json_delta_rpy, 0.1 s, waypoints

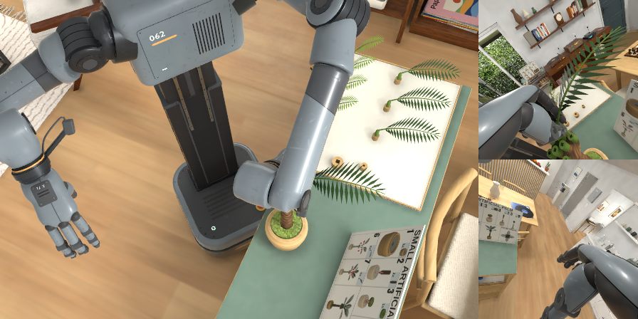R 424 -361 556, 0 0 -100, 100 0 0, 96, tips 17 -13 122, 29 106 123, 6 107 125, -18 107 121. L 509 88 445, 5 11 -99, 56 -83 -6, 1, tips 17 -38 123, 24 -55 125, 6 -56 124, -14 -43 56. Base. Camera 867 -143 1417, -43 12 -89, 42 90 -8

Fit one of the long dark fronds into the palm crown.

{"right": {"position": {"x": 0.6, "y": -0.2, "z": -0.2}, "thumb": {"thumb_x": -0.1, "thumb_y": 0.1, "thumb_z": 0.0}}, "left": {"position": {"x": -0.2, "y": -0.9, "z": -4.1}, "rotation": {"roll": -0.2, "pitch": 0.4, "yaw": 0.1}, "grip": 0.00, "thumb": {"thumb_x": 2.8, "thumb_y": -17.5, "thumb_z": -6.5}, "index": {"index_x": -1.0, "index_y": 9.2, "index_z": -3.5}, "middle": {"middle_x": 0.0, "middle_y": 9.8, "middle_z": -4.9}, "ring": {"ring_x": 0.3, "ring_y": 1.2, "ring_z": 1.0}}}
